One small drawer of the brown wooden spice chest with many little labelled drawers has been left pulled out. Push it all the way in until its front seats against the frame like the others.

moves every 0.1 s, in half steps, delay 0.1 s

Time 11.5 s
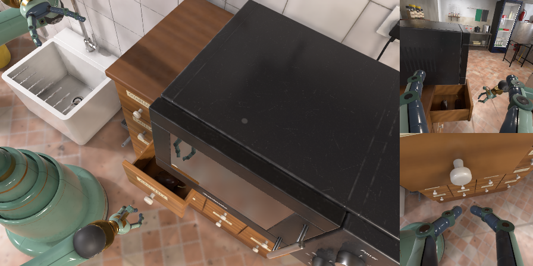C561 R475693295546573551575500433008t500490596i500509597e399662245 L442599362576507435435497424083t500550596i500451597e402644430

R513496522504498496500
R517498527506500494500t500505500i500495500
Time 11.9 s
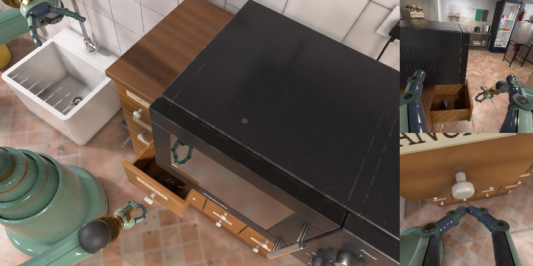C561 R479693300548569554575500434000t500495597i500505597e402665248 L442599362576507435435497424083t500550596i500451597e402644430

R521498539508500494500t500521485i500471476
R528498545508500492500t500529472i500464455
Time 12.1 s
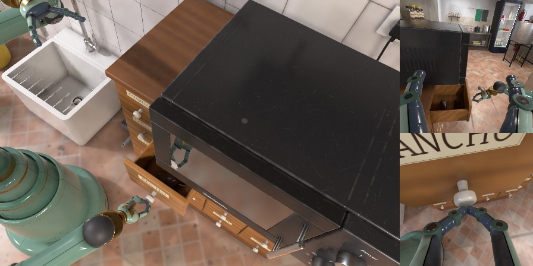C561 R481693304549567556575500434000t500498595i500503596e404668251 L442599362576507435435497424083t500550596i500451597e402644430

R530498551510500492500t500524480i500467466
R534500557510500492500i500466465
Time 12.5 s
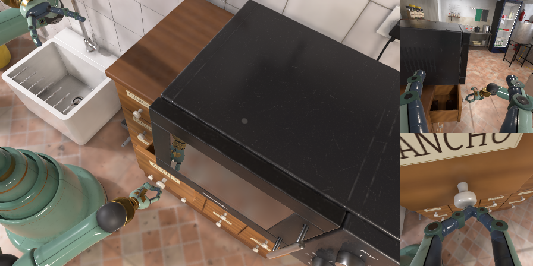C561 R489693316553560560575500434000t500502593i500504597e411673259 L442599362576507435435497424083t500550596i500451597e402644430

R540500565512500490500
R538498565512500490500
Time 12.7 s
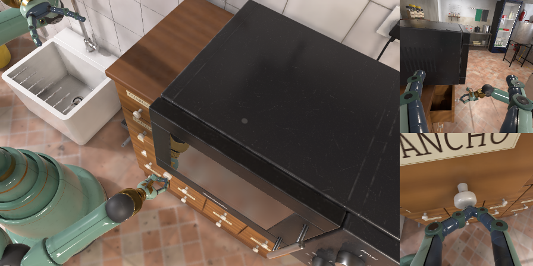C561 R493693321555556562575500434000t500502592i500504596e413675262 L442599362576507435435497424083t500550596i500451597e402644430

R538498565512500490500
R536500559510500490500t500521479i500464456
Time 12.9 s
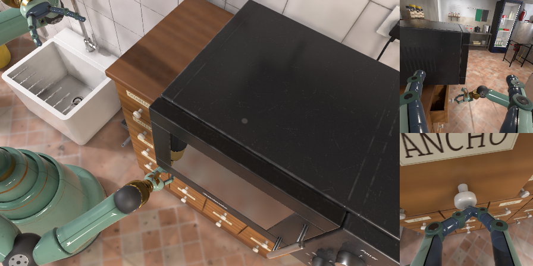C561 R497693328557551565575500434000t500502592i500504597e416677268 L442599362576507435435497424083t500550596i500451597e402644430

R532498553510500490500t500516485i500468468
R526498543508500492500t500510491i500475480
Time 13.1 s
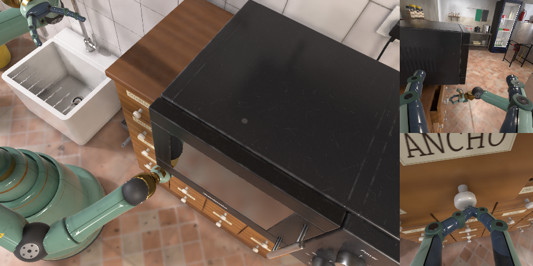C561 R502693335559546567575500434000t500502592i500504597e420678277 L442599362576507435435497424083t500550596i500451597e402644430

R519498535506500494500t500503497i500484491
R515498527504500496500t500496501i500496499
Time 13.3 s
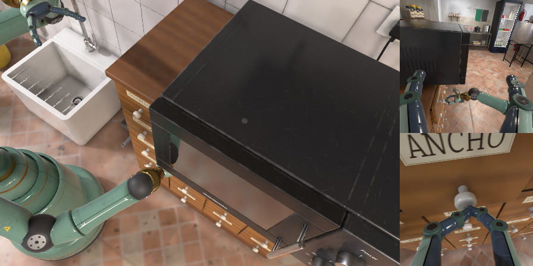C561 R504693339560543568575500434000t500501592i500504597e422679281 L442599362576507435435497424083t500550596i500451597e402644430

R511498524504500498500t500496501
R509498518i500497499
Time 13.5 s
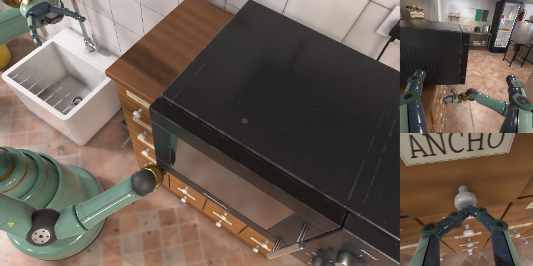C561 R506693341560542568575500434000t500498593i500504597e422679283 L442599362576507435435497424083t500550596i500451597e402644430

R506498512
R502498508
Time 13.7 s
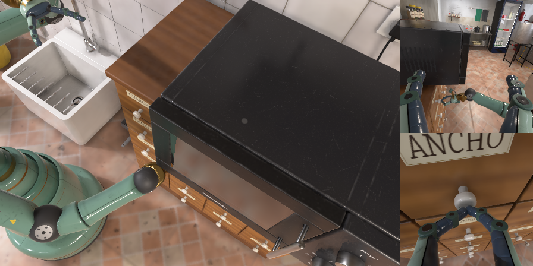C561 R507693342560541568575500434000t500496594i500503596e423678285 L442599362576507435435497424083t500550596i500451597e402644430

Rt500501499
hold
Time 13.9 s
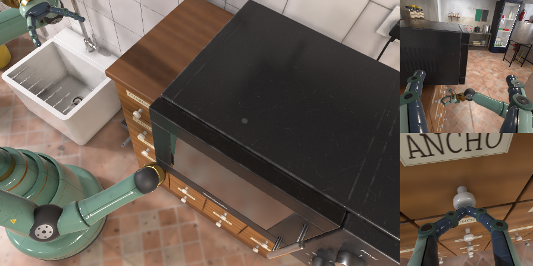C561 R507693342560541568575500434000t500495594i500503596e424678286 L442599361576507435435497424083t500550596i500451597e402644430

hold
R486496489498500500500t500497502i500502502
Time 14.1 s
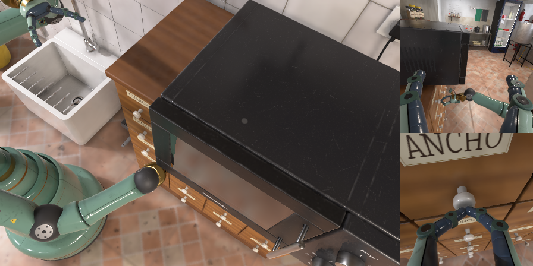C561 R507693342560541568575500434000t500495593i500503596e424678286 L442599361576507435435497424083t500550596i500451597e402644430

R471496467494500504500t500482506i500521507e484498457
R456498440490500508500t500459504i500541503e475494433
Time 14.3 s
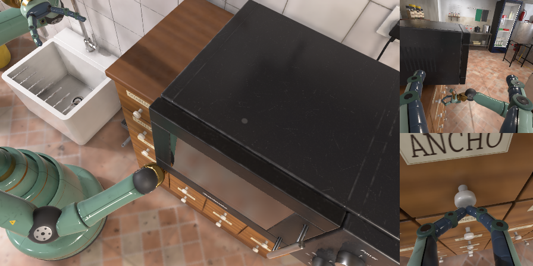C561 R505693340560542568575500434000t500494594i500505597e423678284 L442600362576507435435497424083t500550596i500451597e402644430

R447498426488500510500t500457500i500544498
R445496420486500513500 L496498498
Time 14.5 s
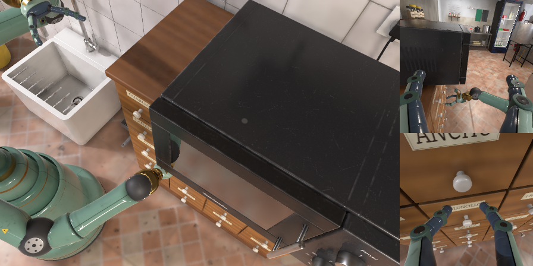C561 R499693331558548566575500434064t500461599i500537602e418677273 L442599362576507435435497424083t500550596i500451597e402644430

R445496422484500513500
R454496438488500510500t500497499
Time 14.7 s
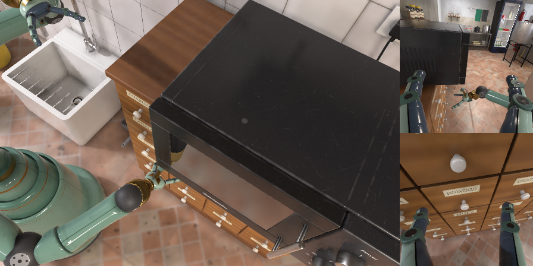C561 R495693325556553564575500434083t500450596i500546599e416677269 L442599362575507435435497424083t500550596i500451597e402643430

R468496455492500508500
R483498477i500503499
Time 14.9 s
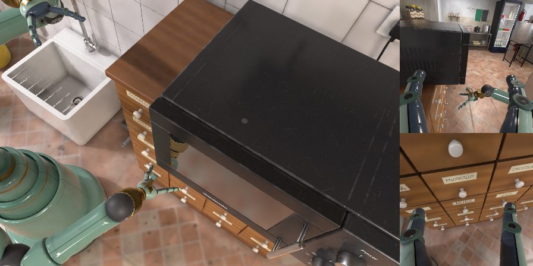C561 R490693318554558561575500434083t500449596i500548598e412674261 L442599362576507435435497424083t500550596i500451597e402644430

Rt500501500
Ri500502499
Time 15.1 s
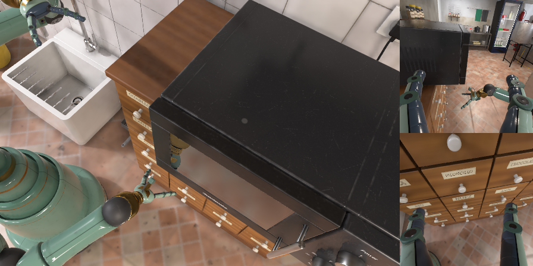C561 R490693316554558561575500434083t500449596i500549598e411674260 L442599362576507435435497424083t500550596i500451597e402644430

hold
Rt500501500i500500499
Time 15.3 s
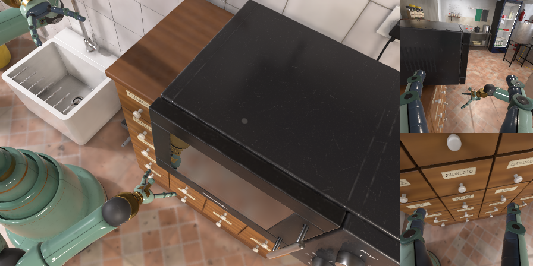C561 R490693317554558561575500434083t500450596i500550598e411674260 L442599362576507435435497424083t500550596i500451597e402644430

hold
hold
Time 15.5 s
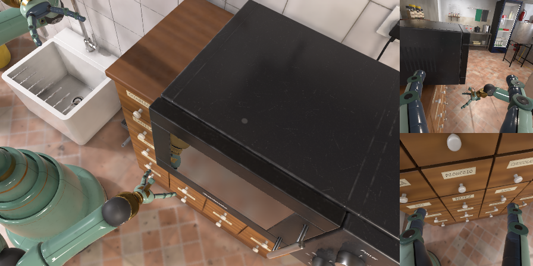C561 R490693317554558561575500434083t500450596i500549597e411674260 L442599362576507435435497424083t500550596i500451597e402644430

hold
hold
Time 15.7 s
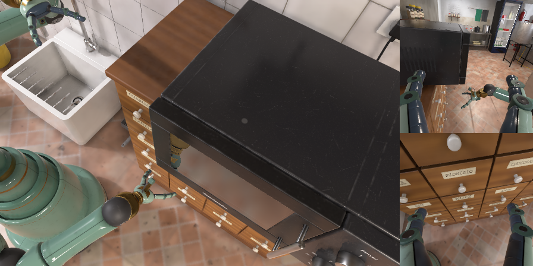C561 R490693317554558561575500434083t500451596i500549597e411674260 L442599362576507435435497424083t500550596i500451597e402644430

hold
hold
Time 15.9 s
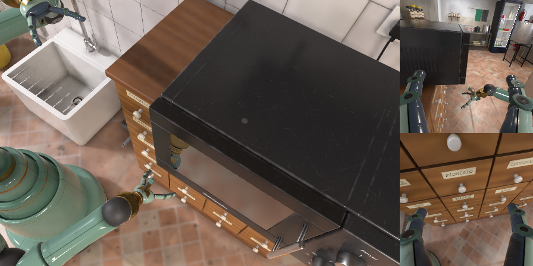C561 R490693317554558561575500434083t500451596i500549597e411674260 L442599362576507435435497424083t500550596i500451597e402644430

hold
hold
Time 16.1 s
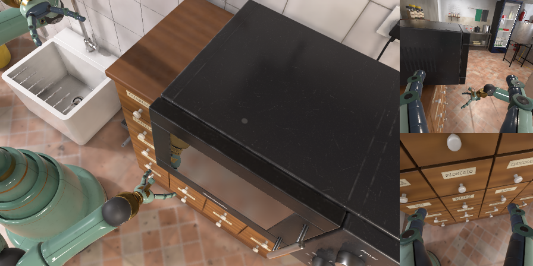C561 R490693317554558561575500434083t500451596i500550597e411674260 L442599362576507435435497424083t500550596i500451597e402644430

hold
hold
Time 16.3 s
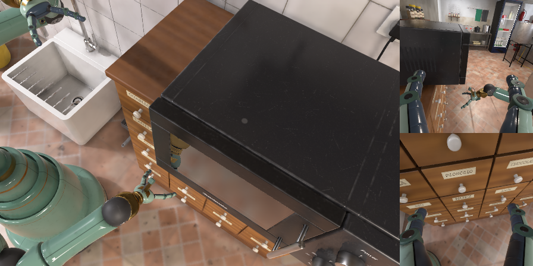C561 R490693317554558561575500434083t500451596i500550597e411674260 L442599362576507435435497424083t500550596i500451597e402644430

done
